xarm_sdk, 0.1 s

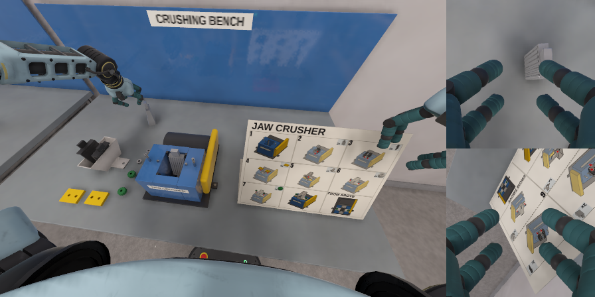R 331 -332 314, 0 -1 -100, 87 49 0, 36, tips 19 -26 131, 19 26 131, -19 26 131, -19 -26 131. L 640 443 170, 47 21 -86, 38 -92 -2, 31, tips 19 24 131, 19 -24 131, -19 -24 131, -19 24 131. Camera 127 6 546, 60 5 -80, 9 -100 0
right.set_servo_cartesian([331.4, -332.0, 314.0, -179.8, 0.4, 119.6])
right.set_gripper_position(278)
right.move_thumb(18.5, -26.2, 130.8)
right.move_index(18.6, 26.4, 131.1)
right.move_middle(-18.6, 26.2, 131.1)
right.move_ring(-18.6, -26.4, 131.1)
left.set_servo_cartesian([639.9, 442.7, 169.8, -178.8, -30.9, 21.9])
left.set_gripper_position(237)
left.move_thumb(18.9, 23.7, 130.9)
left.move_index(18.6, -23.6, 131.1)
left.move_middle(-18.6, -24.1, 130.7)
left.move_ring(-18.6, 23.9, 131.0)

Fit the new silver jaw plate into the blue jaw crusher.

right.set_servo_cartesian([331.4, -332.1, 314.2, -179.8, 0.4, 119.6])
right.set_gripper_position(280)
right.move_thumb(18.5, -26.2, 131.6)
right.move_index(18.6, 26.3, 131.1)
right.move_middle(-18.6, 26.4, 131.2)
right.move_ring(-18.6, -25.8, 131.2)
left.set_servo_cartesian([673.5, 425.2, 156.9, -180.0, -38.0, 25.6])
left.set_gripper_position(238)
left.move_index(18.6, -23.7, 131.0)
left.move_middle(-18.6, -24.2, 130.6)
left.move_ring(-18.6, 24.0, 130.9)
